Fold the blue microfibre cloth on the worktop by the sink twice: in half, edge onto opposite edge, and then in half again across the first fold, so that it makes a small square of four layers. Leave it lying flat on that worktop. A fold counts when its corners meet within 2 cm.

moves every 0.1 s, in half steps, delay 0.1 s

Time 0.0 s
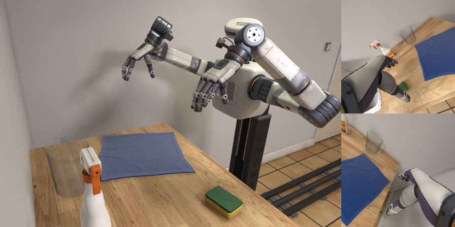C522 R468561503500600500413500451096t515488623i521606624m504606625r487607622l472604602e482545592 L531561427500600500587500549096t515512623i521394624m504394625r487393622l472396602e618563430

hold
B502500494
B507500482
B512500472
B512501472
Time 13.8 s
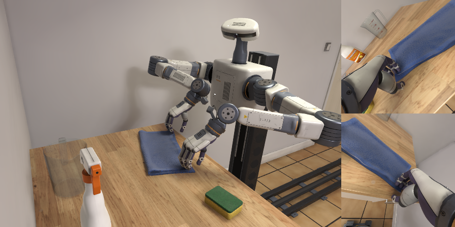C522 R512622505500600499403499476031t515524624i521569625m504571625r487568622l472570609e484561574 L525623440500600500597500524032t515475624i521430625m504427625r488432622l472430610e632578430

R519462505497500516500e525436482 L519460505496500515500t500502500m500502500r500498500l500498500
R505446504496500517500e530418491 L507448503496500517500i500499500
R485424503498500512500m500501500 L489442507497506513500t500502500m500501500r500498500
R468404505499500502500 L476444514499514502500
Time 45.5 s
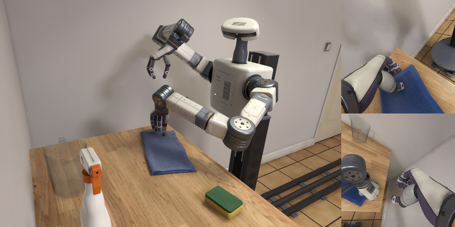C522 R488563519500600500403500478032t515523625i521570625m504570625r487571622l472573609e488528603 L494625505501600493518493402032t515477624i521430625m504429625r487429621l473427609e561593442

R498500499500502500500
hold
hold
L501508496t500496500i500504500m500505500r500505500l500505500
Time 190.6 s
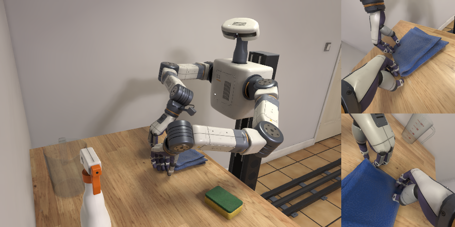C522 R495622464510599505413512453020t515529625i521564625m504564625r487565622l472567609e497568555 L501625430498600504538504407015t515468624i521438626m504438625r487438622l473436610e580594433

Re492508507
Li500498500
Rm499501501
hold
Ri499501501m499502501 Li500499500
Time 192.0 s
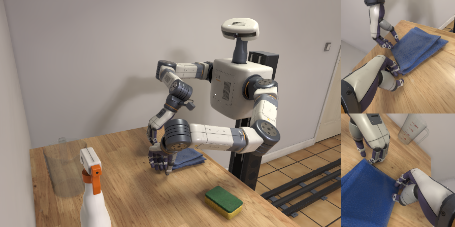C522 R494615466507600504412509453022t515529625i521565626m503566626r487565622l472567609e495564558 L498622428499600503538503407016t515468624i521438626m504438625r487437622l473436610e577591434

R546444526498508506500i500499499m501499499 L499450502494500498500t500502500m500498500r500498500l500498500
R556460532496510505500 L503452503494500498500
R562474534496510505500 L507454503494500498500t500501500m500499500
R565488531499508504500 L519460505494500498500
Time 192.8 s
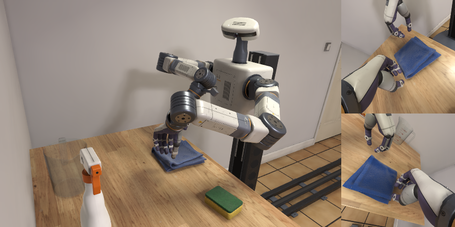C522 R514606477500600500407500462021t515529625i521564625m504564625r487565622l472567609e496556559 L504607431502600495538495408020t515470624i521436625m504436625r487435622l473434610e581585431

hold
hold
hold
hold
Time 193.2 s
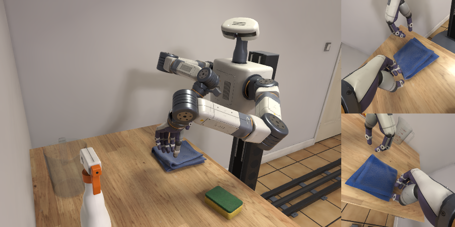C522 R515606477500600500407500462021t515529625i521564625m504564625r487565622l472567609e496555559 L505607431502600495538495408020t515470624i521436625m504436625r487435622l473434610e581585431

R513510503500496497500 L502506501498498499500
R526524506502492494500 L504516501496498499500
R536542506505488491500 L506532499494496498500
R539552506505488491500 L507542498493496497500
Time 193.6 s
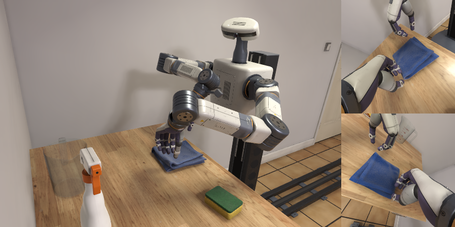C522 R519610478503600502409504458021t515529625i521564625m504564625r487565622l472567609e496558558 L505609431503600493539492408020t515470624i521436625m504436625r487435622l473434610e583586431

R530560504502492494500 L507550498
R520558501501496496500 L506550499498498499500
R508546499501498498500 L503544500
R506534499 L500534500
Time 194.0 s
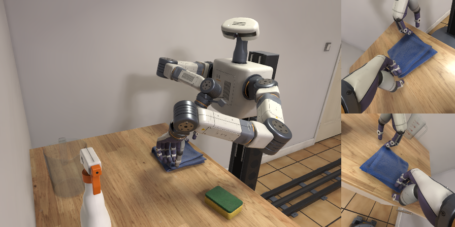C522 R524620478506600503411507455021t515529625i521564625m504564625r487565622l472567609e496563557 L506619431504599491540490409020t515470624i521436625m504436625r487435622l473434610e586590431

R502524501e497522500 L500526500
R500522500e496530499 L500522500e506506499
L501514498
Ri500500501 L500504497
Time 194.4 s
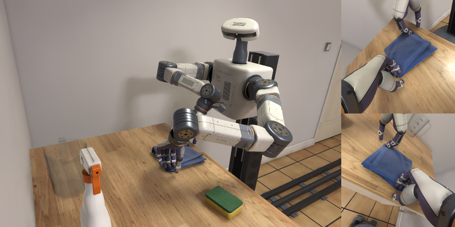C522 R524624478506600503411507454020t515529625i521564625m504564625r487565622l472567609e496567557 L506623431504600491540490409019t515470624i521436625m504436625r487435622l473434610e586591431

R500506500 L501490498
R500506500i501501501m499501501 L502474501
Rr500499500 L511454509
L522446520497498500500
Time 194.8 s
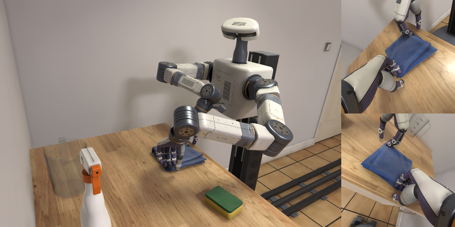C522 R524624478506600503411507454020t515529625i521563625m504563625r487565622l472567609e496567557 L508617432504599491541490409020t515470624i521436625m504436625r487435622l473434610e586590430

L541452535497496500500
Ri500502500m500502501 L554468548498496499500
L563484556498494499500
L566496558
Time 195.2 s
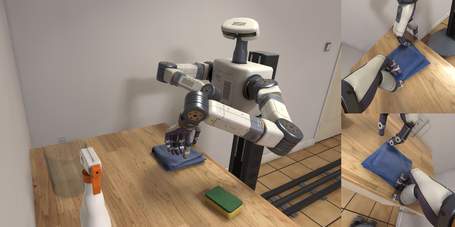C522 R524624478506600503411506454020t515529625i521564625m504564625r487564622l472567609e496567557 L517611440505599489543488410020t515470624i521436625m504436625r487435622l473434610e596589428

Ri500503501m500502501 L561510554498496499500e570492492
Rr500501500 L556518548500498497500
Rm500502501 L541522535500498497500
L528520525500498497500
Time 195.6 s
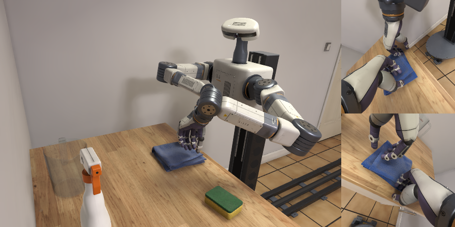C522 R524624478506600503411506454021t515529625i521564626m504564625r487565622l472567609e496567557 L528614450506599488545486412020t515470624i521436625m504436625r487435622l473434610e609587427

L513512513
hold
Ri501502500
hold
hold
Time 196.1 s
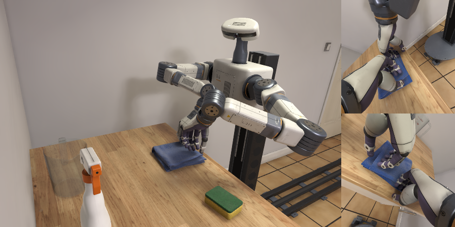C522 R524624478506600503411506454021t515529625i521564625m504564625r487565622l472567609e496567557 L529615452507599488545486412020t515471624i521436625m504436625r487435622l473434610e611587427

hold
Ri500502501
hold
L497502497
Rm500502500r500499500
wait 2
L502514501
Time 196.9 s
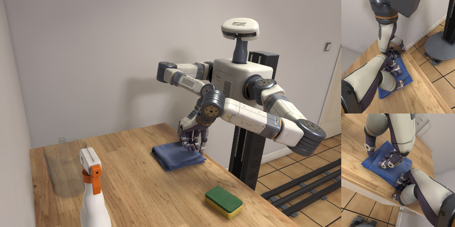C522 R524624478506600503411506454021t515529625i521564625m504564625r488565622l472567609e496567557 L529615451507599488545486412020t515471624i521436625m504436625r487435622l473434610e610588427

L500526503
L500532503
Rm500502501 L500526503
Rr500500499 L500522503
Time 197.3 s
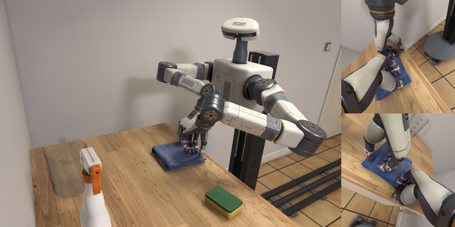C522 R524624478506600503411507454021t515529625i521564626m504564625r488565622l472567609e496567557 L529620452507599488545486412020t515471624i521436625m504436625r487435622l473434610e612589428

L500516500
L502512494
Rm500502501r500500501 L504506488
L505502484
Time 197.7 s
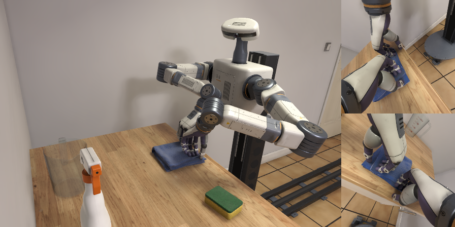C522 R524624478506600503411506454021t515529625i521564626m504565625r487565621l472567609e496567557 L530622452506599488545486412020t515470624i521436625m504435625r487435622l473434610e613589428

Ri500503500 L507502482
L508504481
Rm500502501 L508504481
hold
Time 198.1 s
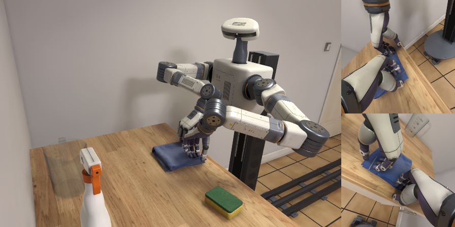C522 R524624478506600503411506454021t515529625i521565625m504565625r488565622l472567609e496567557 L531622449506599488545486412021t515470624i521434626m504435625r487435622l473434610e614588428

Ri499502501r500501500 Li499502500m500501500
Ri499501501
Rm499501501 Li499503500m501502500
Li500503499
R498502499500500500500t500502500i500499500m500499501r500499500l500499500 L500500497
R499496502497500503500r500498500 L500492497
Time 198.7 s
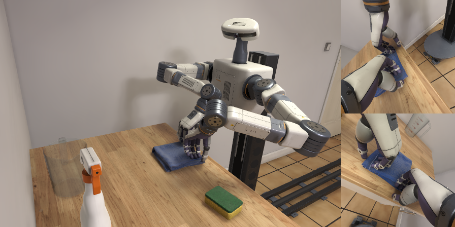C522 R524624478506600503411506454021t515529625i521564626m504564626r487565622l472567609e496567557 L531622448506599488545486412020t515471624i521436625m505435626r487435622l473434610e615588428

R499490502497500507500t500505499i500497500m500499500r500493500l500493500 L497488500
R500490503495500509500t500501500i500498500m500498500r500499500l500499500 L497486503
R500492503495500509500t500501500m500498499r500499500l501500500 L495490506m499501499
R500496503495500509500 L497492507i500499500m499500500
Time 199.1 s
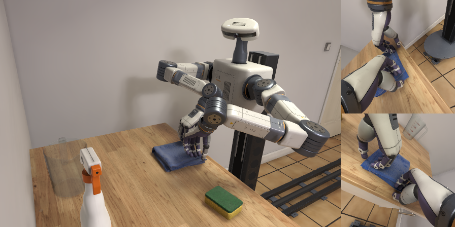C522 R524622478500600500411500454016t515532625i521562626m504562626r487562622l472564609e496565557 L531620448507599488545486412019t515471624i521437625m505437625r487435622l473434610e613588428

R499498504497500507500t500501500i500499500l501500500 L494496511
R502500504497500507500l500499500e497510500 L494498511m500499500
R501500506495500509500m500499500e496514502 L493500512
R502502507495498509500 L494500513
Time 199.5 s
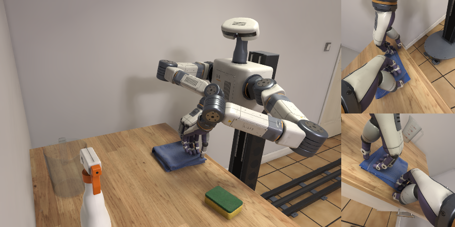C522 R524622479495600497411494454014t515532625i521561626m504561625r487562622l473564609e496566557 L530619450507599488545486412020t515471624i521436625m504436625r487435622l473434610e612588428

R499504507495498509500t500501500i500499500r500499500l500499500 L493502515
R501504506497498507500e500508500 L492502514
R502510504e498522499 L493510512e494504501
R502518501e498532499 L498520506e504504501
